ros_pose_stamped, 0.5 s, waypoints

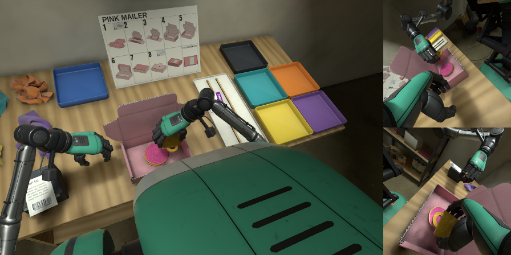R 408 -60 902, 0 0 -100, 2 100 0, 61, tips 15 10 124, 21 87 125, 4 86 126, -12 86 121, -27 82 109. L 399 195 927, 1 0 -100, -3 100 0, 41, tips 15 -19 124, 21 -75 125, 4 -75 125, -13 -76 122, -27 -78 109. Base. Camera 39 103 1654, 45 -29 -84, -35 -93 13
right_pose: {position: {x: 0.4082, y: -0.0598, z: 0.9022}, orientation: {x: -0.011, y: -1.000, z: -0.001, w: 0.002}}
right_gripper: {position: 0.0613}
right_thumb: {thumb_x: 0.0153, thumb_y: 0.0101, thumb_z: 0.1242}
right_index: {index_x: 0.0211, index_y: 0.0867, index_z: 0.1253}
right_middle: {middle_x: 0.0039, middle_y: 0.0862, middle_z: 0.1255}
right_ring: {ring_x: -0.0122, ring_y: 0.0864, ring_z: 0.1214}
right_little: {little_x: -0.0274, little_y: 0.0824, little_z: 0.1090}
left_pose: {position: {x: 0.3987, y: 0.1951, z: 0.9269}, orientation: {x: -0.016, y: 1.000, z: 0.001, w: 0.003}}
left_gripper: {position: 0.0415}
left_thumb: {thumb_x: 0.0152, thumb_y: -0.0188, thumb_z: 0.1241}
left_index: {index_x: 0.0212, index_y: -0.0755, index_z: 0.1253}
left_middle: {middle_x: 0.0040, middle_y: -0.0751, middle_z: 0.1250}
left_ring: {ring_x: -0.0126, ring_y: -0.0758, ring_z: 0.1217}
left_little: {little_x: -0.0269, little_y: -0.0779, little_z: 0.1091}
base: {forward: 0.0000, left: 0.0000, turn_left: 0.000}

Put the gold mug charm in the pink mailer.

right_pose: {position: {x: 0.4088, y: -0.0066, z: 0.8482}, orientation: {x: 0.023, y: -1.000, z: -0.003, w: -0.001}}
right_gripper: {position: 0.0470}
right_thumb: {thumb_x: 0.0161, thumb_y: 0.0278, thumb_z: 0.1222}
right_index: {index_x: 0.0209, index_y: 0.0762, index_z: 0.1252}
right_middle: {middle_x: 0.0040, middle_y: 0.0817, middle_z: 0.1245}
right_ring: {ring_x: -0.0118, ring_y: 0.0825, ring_z: 0.1214}
right_little: {little_x: -0.0274, little_y: 0.0822, little_z: 0.1090}
left_pose: {position: {x: 0.3980, y: 0.1950, z: 0.9273}, orientation: {x: -0.016, y: 1.000, z: 0.001, w: 0.003}}
left_gripper: {position: 0.0416}
left_thumb: {thumb_x: 0.0152, thumb_y: -0.0193, thumb_z: 0.1239}
left_index: {index_x: 0.0213, index_y: -0.0762, index_z: 0.1252}
left_middle: {middle_x: 0.0039, middle_y: -0.0749, middle_z: 0.1250}
left_ring: {ring_x: -0.0126, ring_y: -0.0763, ring_z: 0.1220}
left_little: {little_x: -0.0270, little_y: -0.0784, little_z: 0.1090}
base: {forward: -0.0001, left: 0.0000, turn_left: 0.000}
